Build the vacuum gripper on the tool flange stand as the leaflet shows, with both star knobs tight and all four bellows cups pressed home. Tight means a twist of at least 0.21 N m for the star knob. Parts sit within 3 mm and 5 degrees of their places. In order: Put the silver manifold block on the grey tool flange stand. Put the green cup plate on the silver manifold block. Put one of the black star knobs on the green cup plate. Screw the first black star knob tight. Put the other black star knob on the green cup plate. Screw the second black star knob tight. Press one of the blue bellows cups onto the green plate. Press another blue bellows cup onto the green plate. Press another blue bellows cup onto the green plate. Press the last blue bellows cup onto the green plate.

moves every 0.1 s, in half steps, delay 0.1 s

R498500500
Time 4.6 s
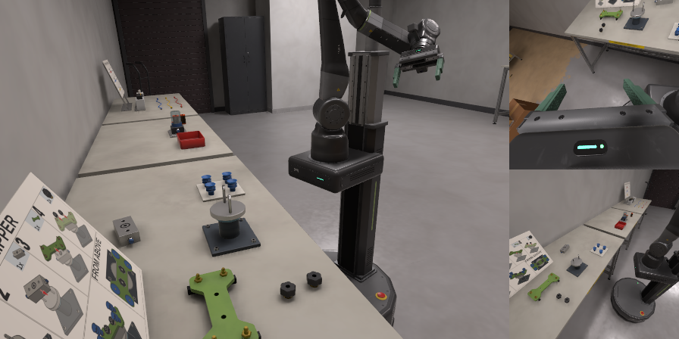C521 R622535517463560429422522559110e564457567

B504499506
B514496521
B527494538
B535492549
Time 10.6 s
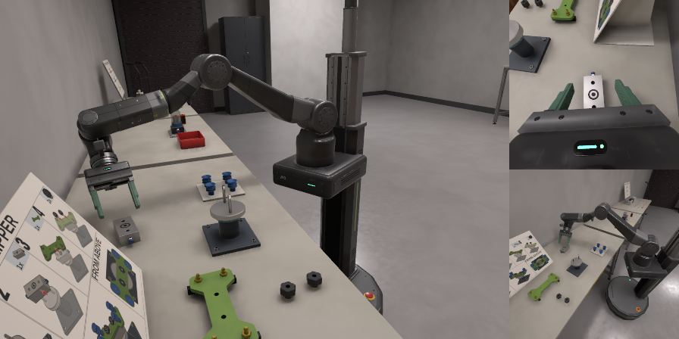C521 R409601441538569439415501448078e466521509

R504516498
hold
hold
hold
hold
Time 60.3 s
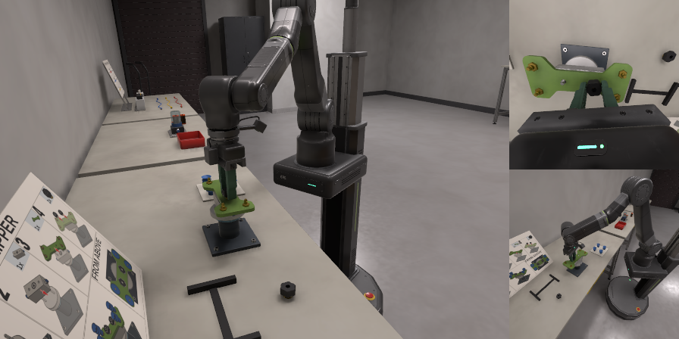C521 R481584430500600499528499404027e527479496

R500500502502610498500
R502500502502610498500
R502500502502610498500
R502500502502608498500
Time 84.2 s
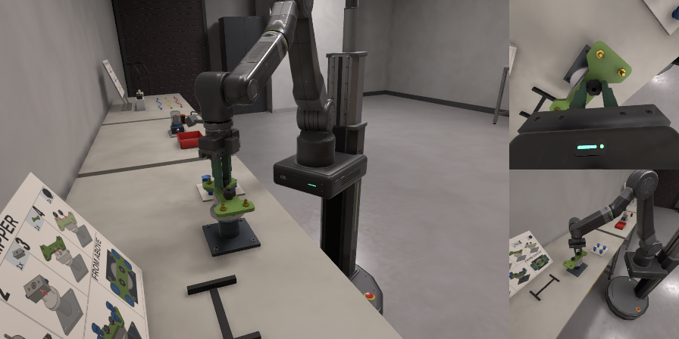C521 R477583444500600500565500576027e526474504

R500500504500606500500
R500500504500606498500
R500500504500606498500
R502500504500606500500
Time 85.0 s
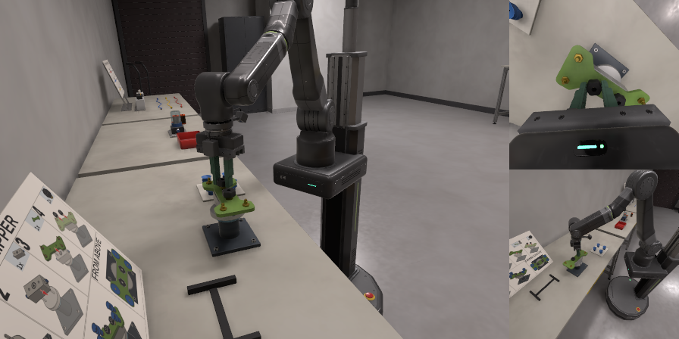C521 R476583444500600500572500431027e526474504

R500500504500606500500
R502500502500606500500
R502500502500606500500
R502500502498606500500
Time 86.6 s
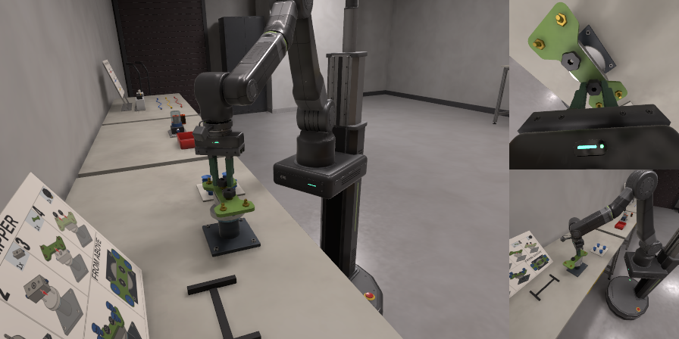C521 R477583444500600500403500525027e526474504

R500500502500498500512
hold
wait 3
R502498502500492500500
R502498502500458500500
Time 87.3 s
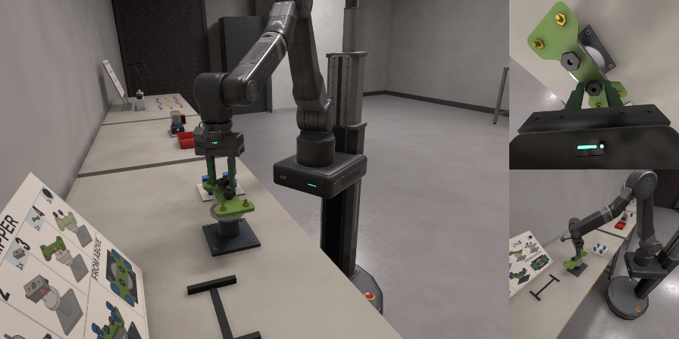C521 R476584444500600500403500524039e526474504

R502498502500422500500
R500498502500402500500
R500498502500394500500
R502500502500392500500
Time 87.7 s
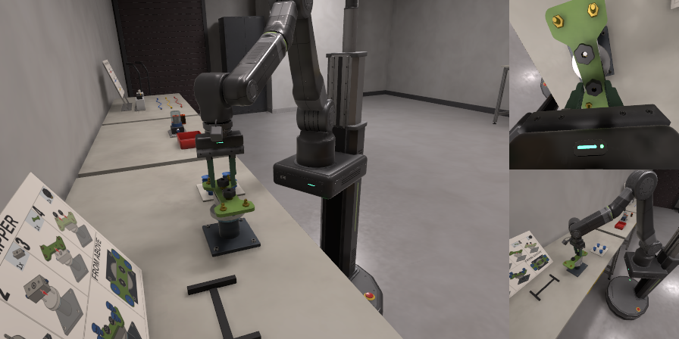C521 R476583444500600500407500464039e526474504

R502500502498392500500
R500498502498392500500
R500498502500392500500
R500498502500392500500
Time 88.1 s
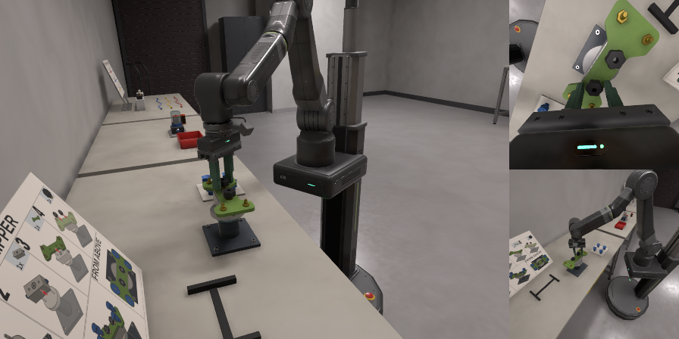C521 R476584444500600500463500407039e526474504

R502498502500392500500
R502498502500392500500
R502498502500392500500
R500498502500392500500
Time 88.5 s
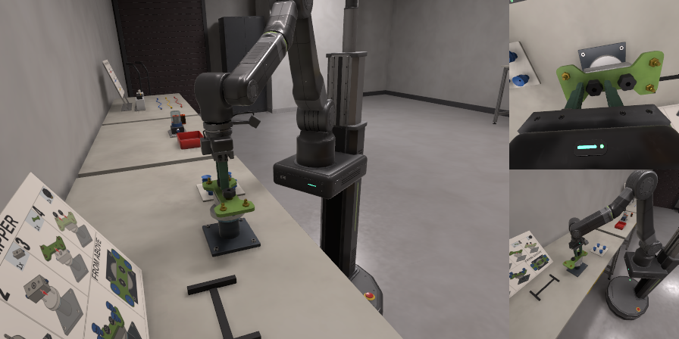C521 R477584444500600500544500410039e526474504

R500500502500392500500
R500500502500392500500
R502498502500392500500
R502498502500392500500
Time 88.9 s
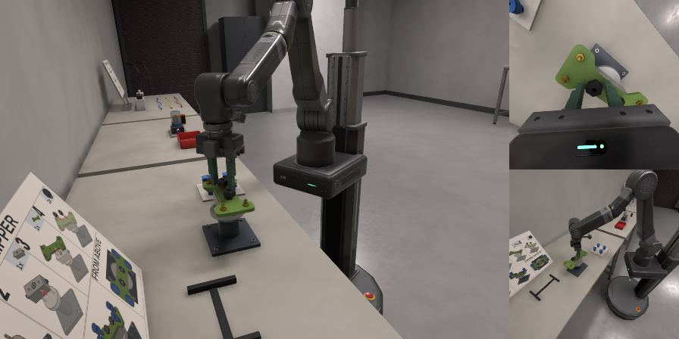C521 R476584444500600500596500472039e526474504

R500498502500392500500
R500498502500392500500
R500498502500392500500
R502500502498392500500
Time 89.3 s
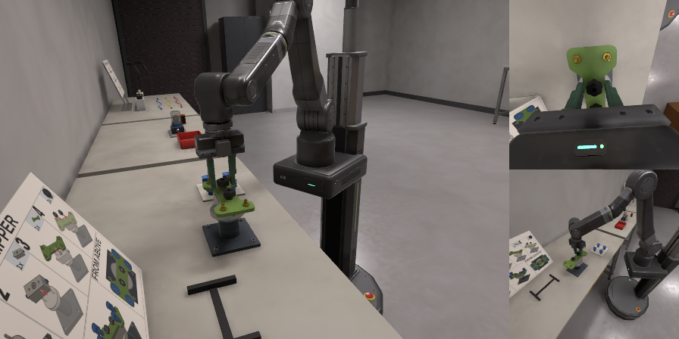C521 R476583444500600500586500552039e526474504

R502500502498392500500
R500498502500392500500
R500498502500394500500
R502498502500406500500
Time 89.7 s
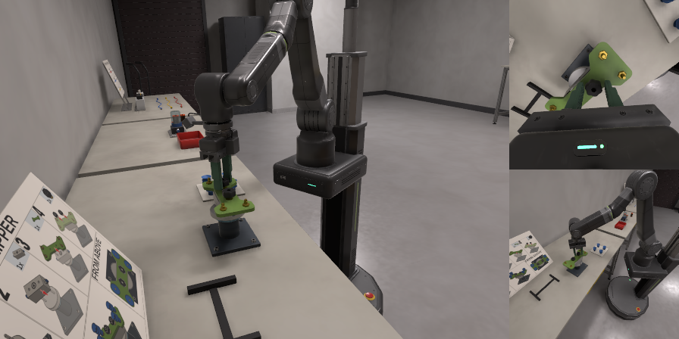C521 R476584444500600500520500598039e526474504

R502498502500424500475
R500498502500456500500
R500500502498484500500
hold
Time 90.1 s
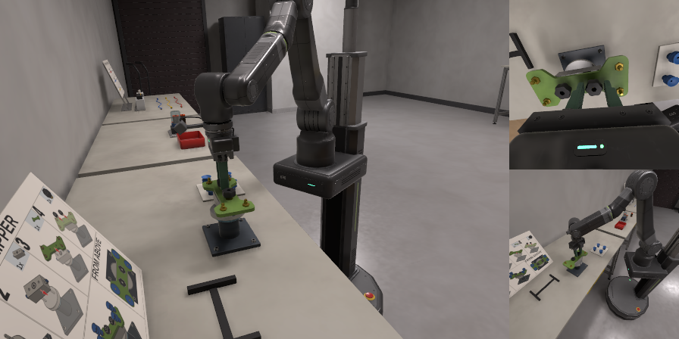C521 R477584444500600500474500596027e526474504

hold
hold
R500500502500506500500
R500500502500538500500
R500500502500572500500
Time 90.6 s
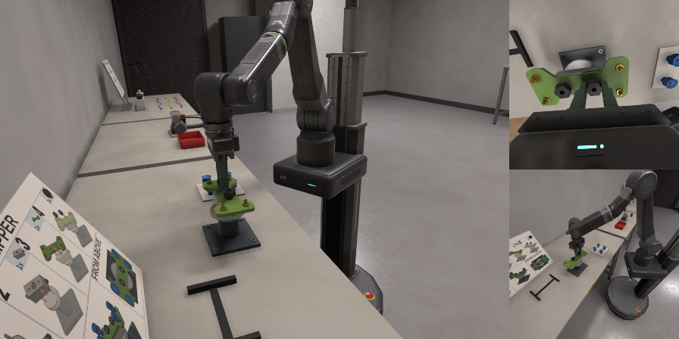C521 R477584444500600500478500598027e526474504

R500500502500594500500
R500500502500606502500
R500500502500608502500
R500500502500608500500
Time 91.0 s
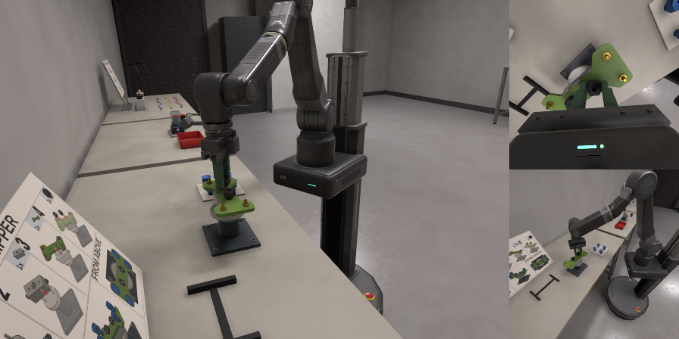C521 R477584444500600500550500587027e526474504

R500500502500610500500
R500500502500610502500
R500500502500608500500
R500500502500610500500
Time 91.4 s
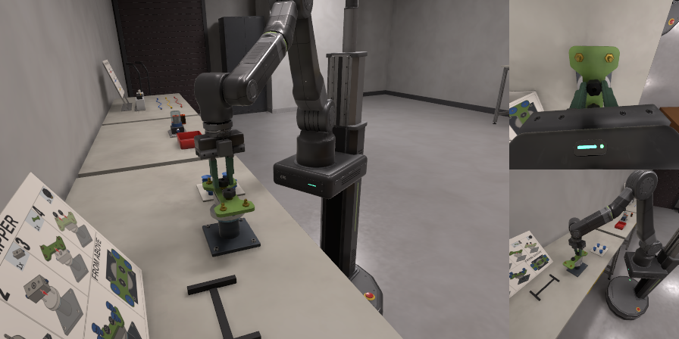C521 R477584444500600500598500522027e526474504

R500500502500610500500
R500500502500608500500
R502500502502608500500
R502500502500610500500
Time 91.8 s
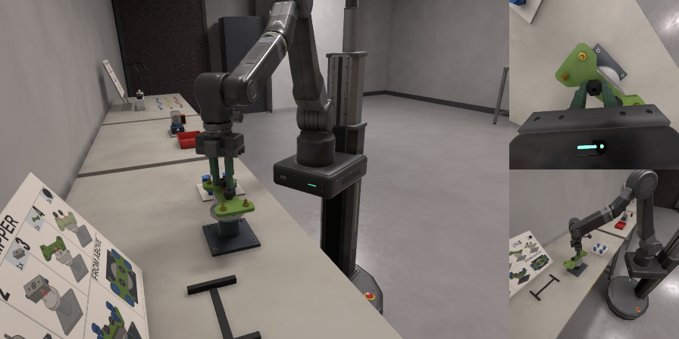C521 R477584444500600500582500442027e526474504

R500500502500610500500
R500500504502610500500
R500500504500610500500
R502500502500608500500
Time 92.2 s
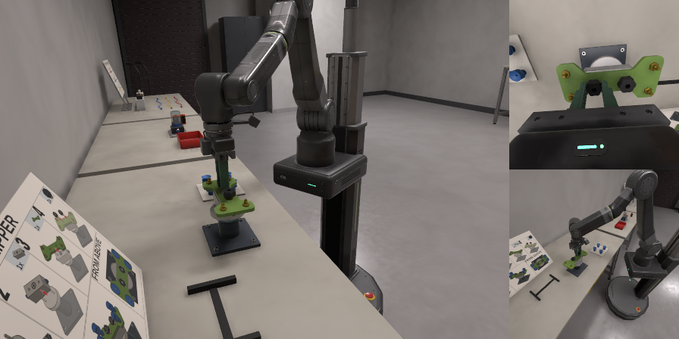C521 R477584444500600500511500401027e526474504

R502500502500608500500
R502500502500610498500
R500500502500610498500
R500500502500610500500
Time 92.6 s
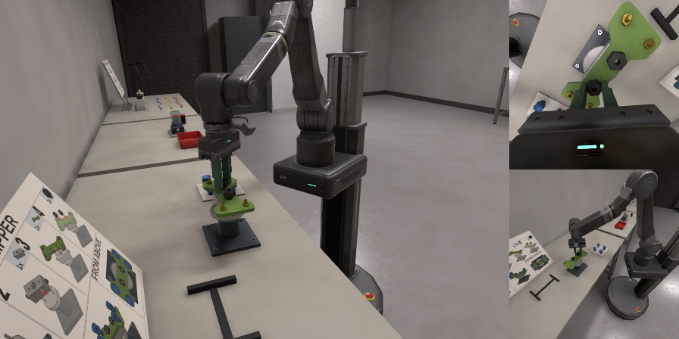C521 R477584444500600500434500425027e526474504

R500500502500610500500
R502500502500606498500
R502500502500594500500
R502500502500578500512
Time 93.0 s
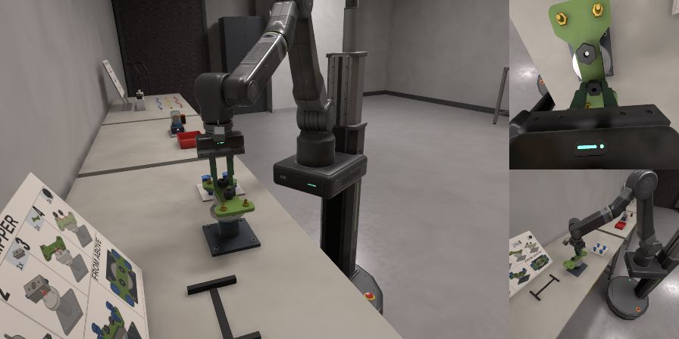C521 R477584444500600500400500497027e526474504

R500500502500546500500
R500500502500516500500
hold
hold
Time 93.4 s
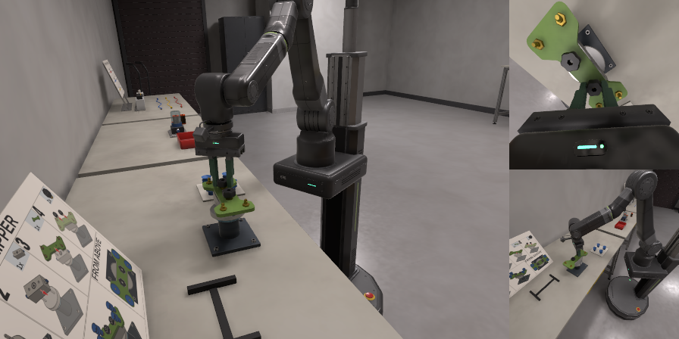C521 R476584444500600500403500526039e526474504

R502498504498500500500
hold
hold
R500498500
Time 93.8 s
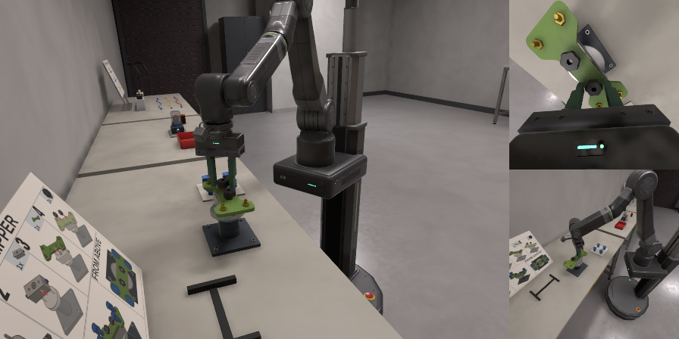C521 R476584444500600500403500526039e526474504

hold
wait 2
R502498502500458500500
R502498502500416500500
R500498502500400500500
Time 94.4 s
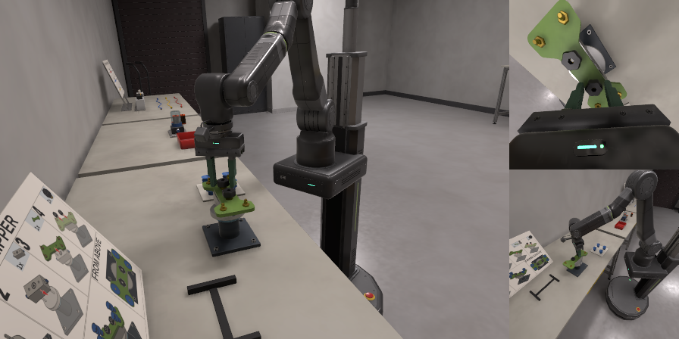C521 R477584444500600500400500504039e526474504

R500498502500394500500
R500500502500392500500
R502500502500392500500
R502498502500392500500
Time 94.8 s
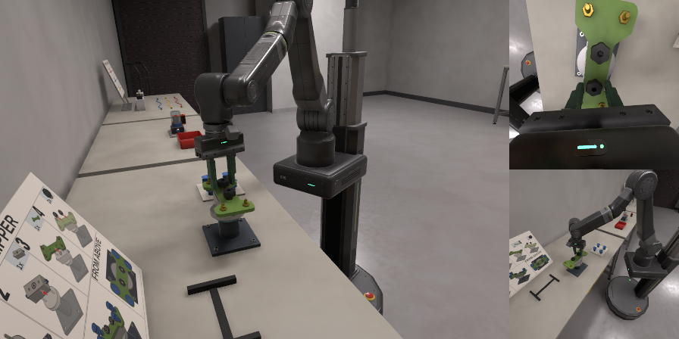C521 R476584444500600500428500430039e526474504

R502498502500392500500
R500498502500392500500
R500498502500392500500
R500498502500392500500
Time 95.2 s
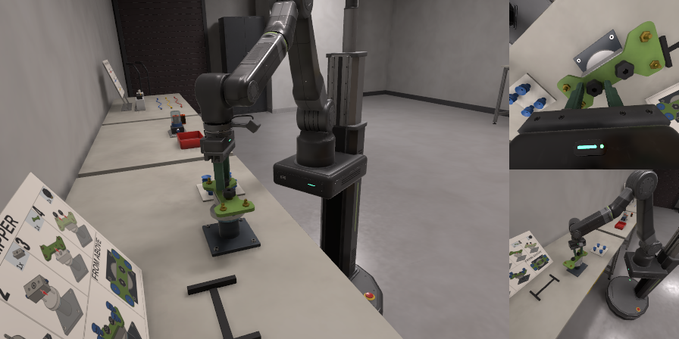C521 R476584444500600500503500400039e526474504

R502500502500392500500
R502500502500392500500
R500498502500392500500
R500498502500392500500
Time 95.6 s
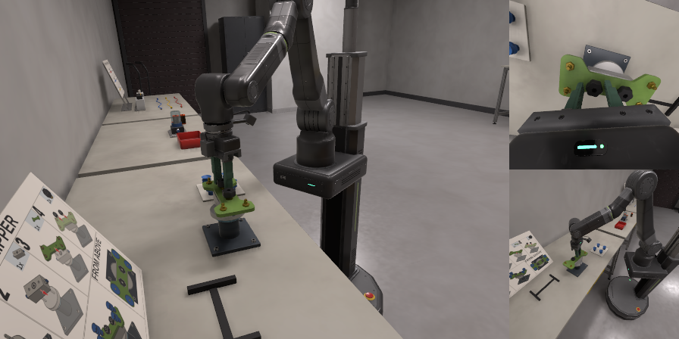C521 R477584444500600500576500435039e526474504

R500498502500392500500
R502498502500392500500
R502498502500392500500
R502498502500392500500
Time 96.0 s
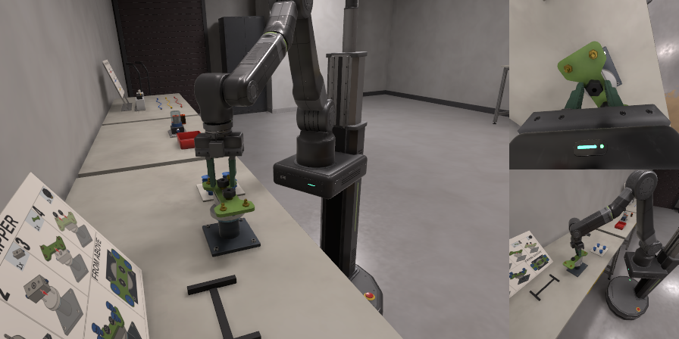C521 R477584444500600500599500512039e526474504

R500500502500392500500
R500500502500392500500
R500498502500392500500
R502498502500392500500
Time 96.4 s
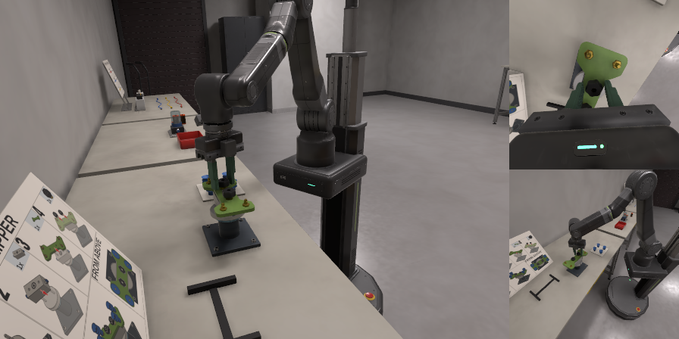C521 R476584444500600500558500581039e526474504

R502498502498394500500
R500498502498406500500
R500498502500424500475
R500500502500454500500
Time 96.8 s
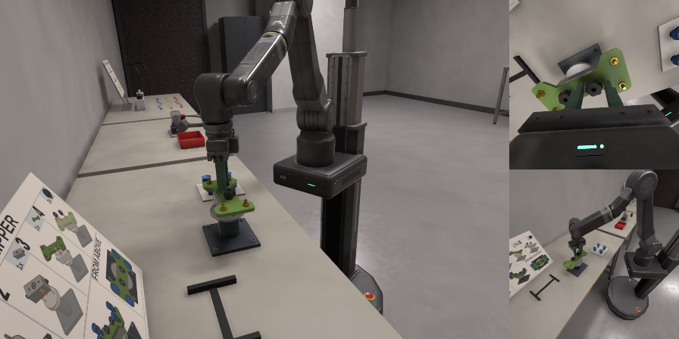C521 R476584444500600500487500599039e526474504

hold
R502498502500498500500
hold
hold
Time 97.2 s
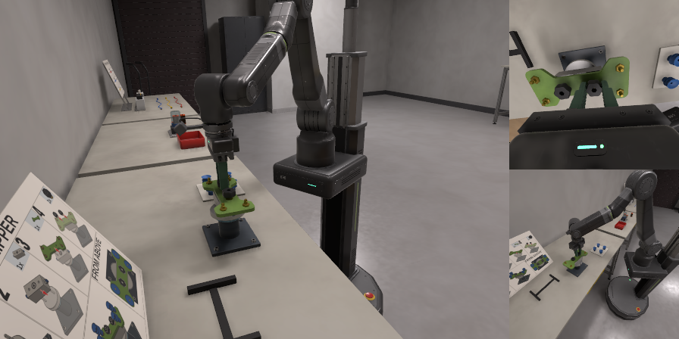C521 R476584444500600500474500597027e526474504

R502498502500506500500
R502498502500536500500
R502498502500572500500
R502498502500594500500
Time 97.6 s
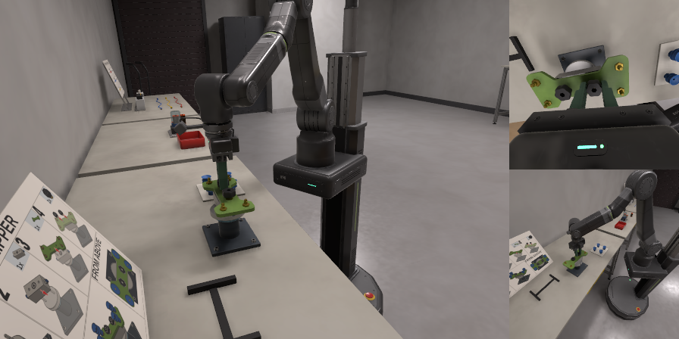C521 R476584444500600500493500600027e526474504

R502498502500604500500
R502498502500608500500
R502498502500610500500
R502498502500610500500
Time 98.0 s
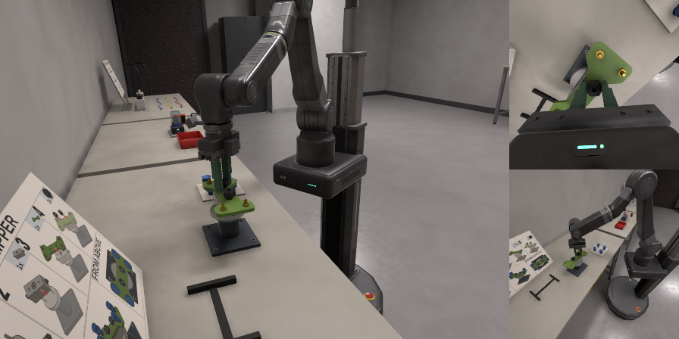C521 R476584444500600500567500574027e526474504

R502498502500610500500
R502498502500610500500
R502498502500608500500
R500498502500608500500
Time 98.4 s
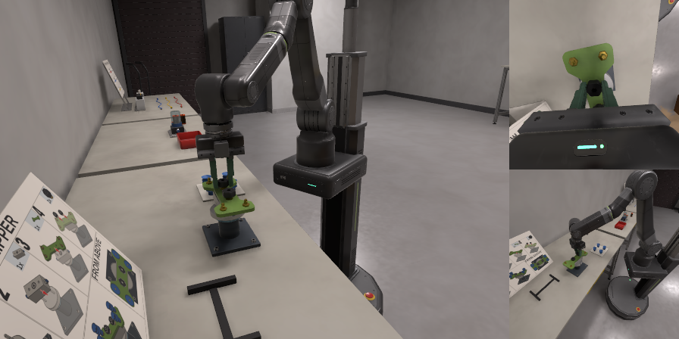C521 R477584444500600500600500500027e526474504

R500498502500610500500
R500498502500610500500
R500498502500610500500
R500498502500610500500
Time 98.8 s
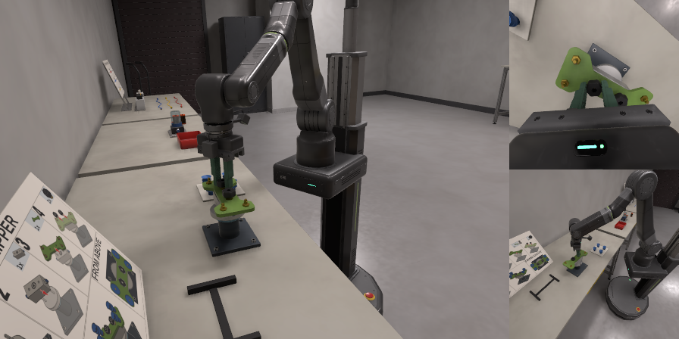C521 R477584444500600500567500426027e526474504

R500498502500608500500
R500498502500608500500
R500498502500610500500
R500498502500610500500
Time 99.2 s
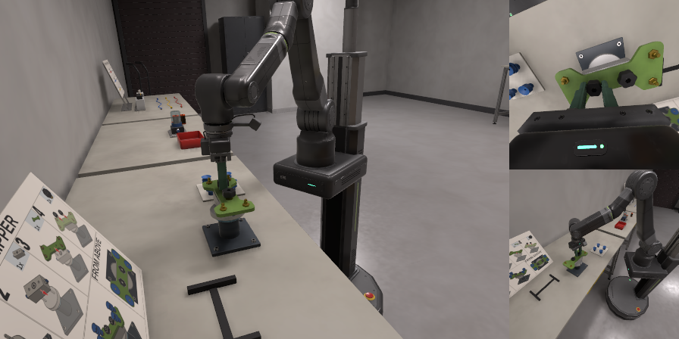C521 R477584444500600500490500401027e526474504

R500498502500610500500
R500498502500610500500
R500498504500608500500
R500498504500608500500
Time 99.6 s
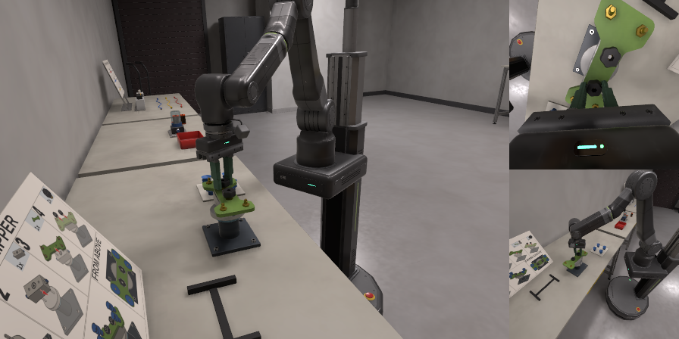C521 R477584444500600500419500441027e526474504

R500498504500608500500
R500498504500596500500
R502498504500578500512
R502498504500546500500
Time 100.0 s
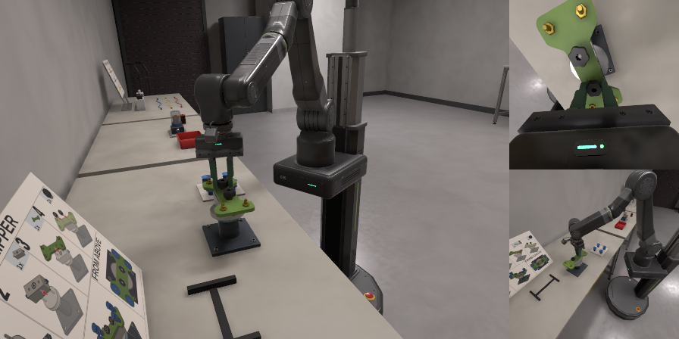C521 R477584444500600500401500513027e526474504

R502498504500516500500
hold
hold
R500498502
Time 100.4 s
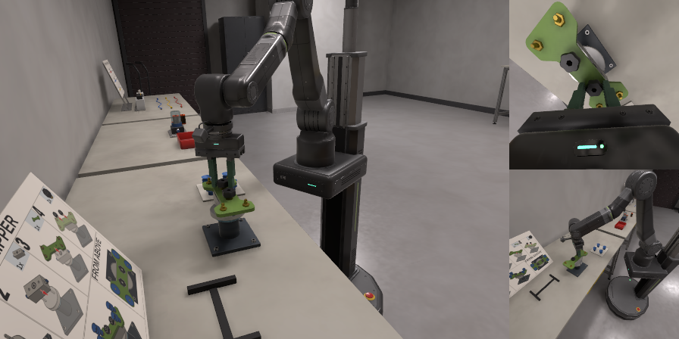C521 R477584444500600500404500527039e526474504

hold
hold
hold
R502498502500458500500
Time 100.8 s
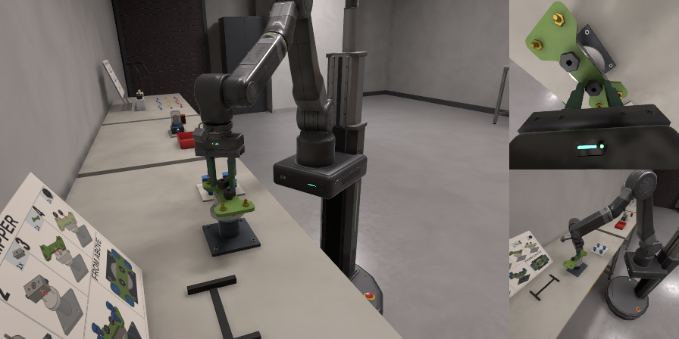C521 R476584444500600500404500526039e526474504

R502498502500416500500
R502500502498400500500
R500500502498394500500
R500498502500392500500
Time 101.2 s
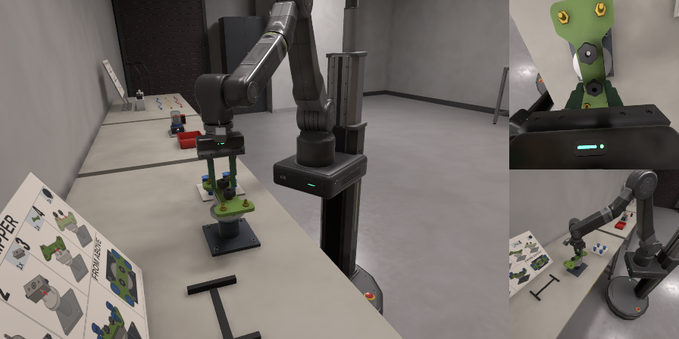C521 R477584444500600500410500456039e526474504

R500498502500392500500
R500498502500392500500
R500498502500392500500
R502498502500392500500
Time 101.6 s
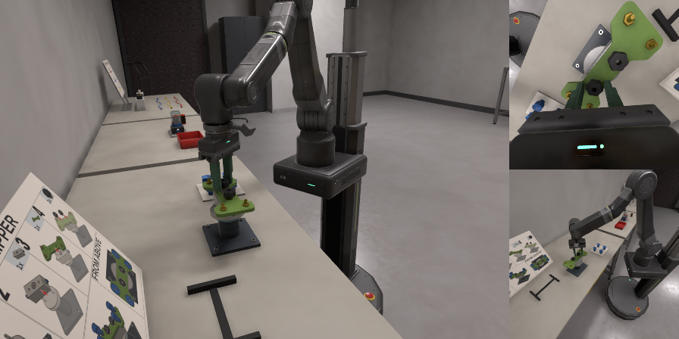C521 R476584444500600500472500404039e526474504

R502498502500392500500
R502498502500392500500
R500498502500392500500
R500500502500392500500
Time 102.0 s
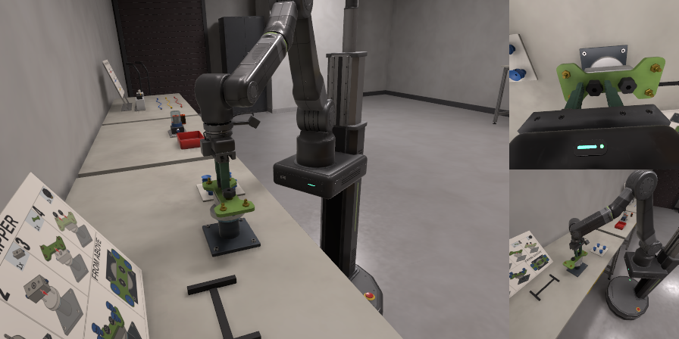C521 R477584444500600500551500414039e526474504

R500500502500392500500
R502498502500392500500
R502498502500392500500
R502498502500392500500
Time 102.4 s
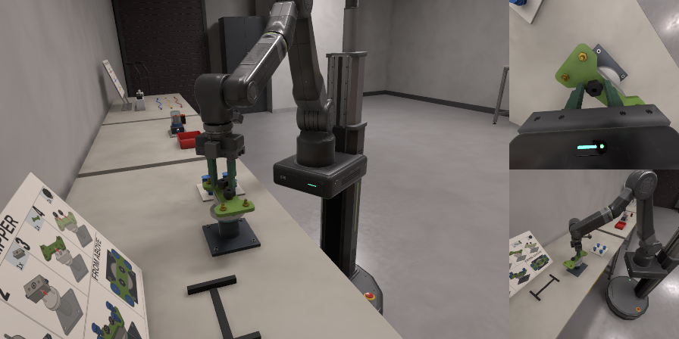C521 R477584444500600500598500480039e526474504

R500498502500392500500
R500498500500392500500
R500500502500392500500
R502500502500392500500
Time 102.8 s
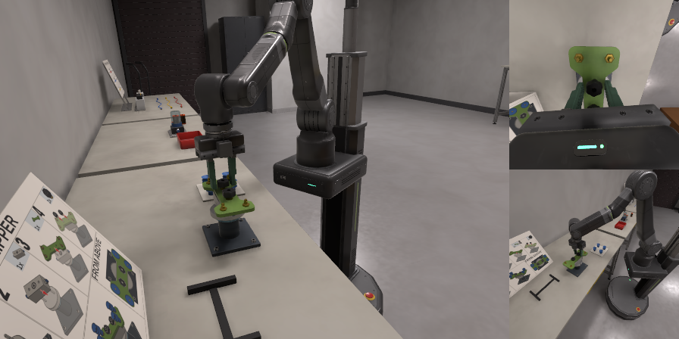C521 R476584444500600500581500559039e526474504

R502498502500392500500
R500498502500392500500
R500498502498394500500
R500498502498406500500
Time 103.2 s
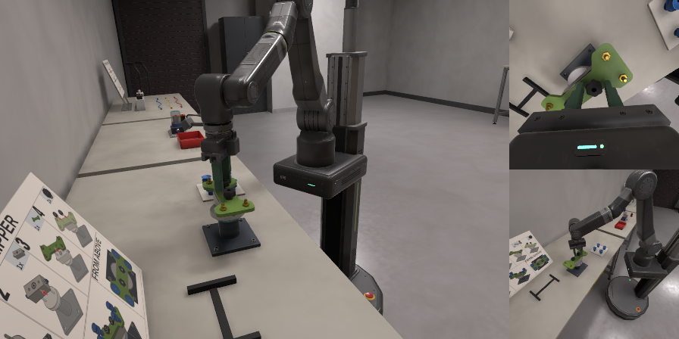C521 R477584444500600500512500599039e526474504

R502498502500424500475
R502498502500454500500
hold
R500498502500498500500
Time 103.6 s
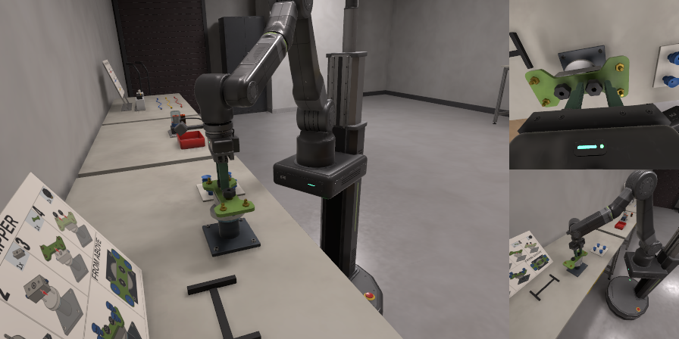C521 R477584444500600500475500597037e526474504

hold
hold
R500500502500506500500
R500500502500538500500
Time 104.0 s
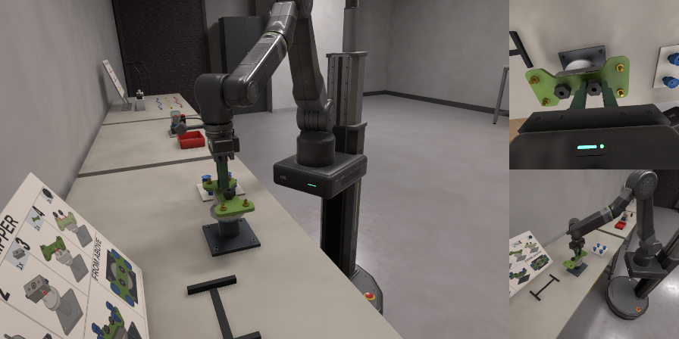C521 R477584444500600500476500597027e526474504

R500500502500572500500
R500500502500594500500
R500500502500604500500
R500500504500608500500
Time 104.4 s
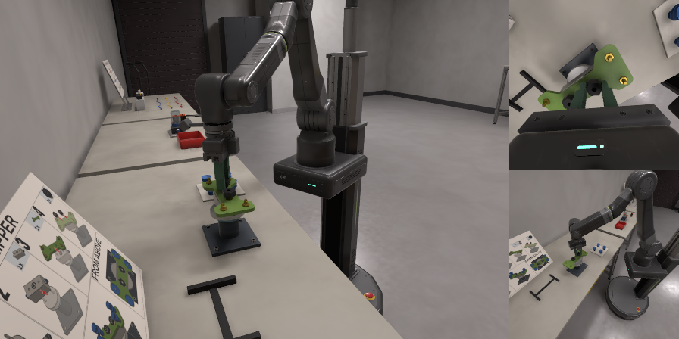C521 R477584444500600500541500591027e526474504

R500500504500608500500
R500500504500608500500
R500500504500610500500
R500500504500610500500
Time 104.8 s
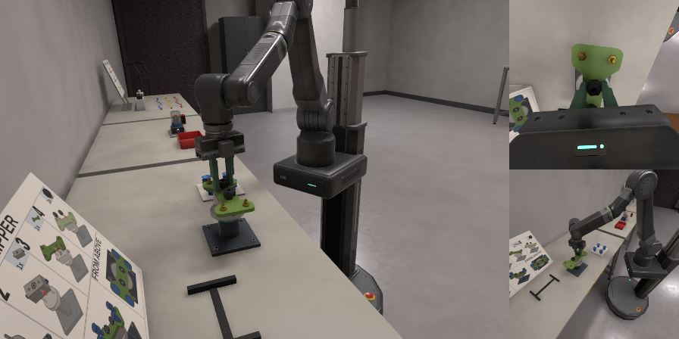C521 R477584444500600500595500531027e526474504

R500500504500610500500
R500500504500610500500
R502500504500608500500
R502500504500608500500
